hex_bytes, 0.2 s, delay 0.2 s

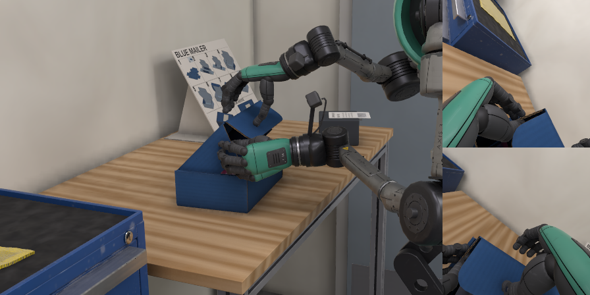R 35 295 1343, -35 93 13, -86 -37 34, 55, tips 13 12 124, 21 82 125, 4 82 125, -12 83 121, -27 85 109. L -2 345 1268, -73 3 69, 67 -15 72, 2, tips 13 -35 125, 21 -50 126, 4 -53 126, -13 -54 122, -28 -49 109. Base. Camera 484, -1 26 96, 100 3 0

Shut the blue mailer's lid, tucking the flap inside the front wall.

80080080080080080068F7FF7F48028008008008008008008008008008008008007FD81A7F8800800800F8A7E584180D8007F380B7FE7D78107FD7DD8068007F0800800800800
